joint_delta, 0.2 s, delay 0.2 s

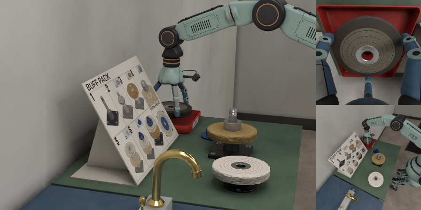R joints -3 55 50 -1 67 -69, 661 37 64, 1 0 -100, 29 96 0, 142, tips 0 -82 145, 68 38 147, -68 38 147. Torso joints 284. Base. Camera -141 1644 580, 45 -85 -27, -88 -47 1

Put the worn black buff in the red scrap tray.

R500522507500470500486t500514504i475489505m526489505 B500500500
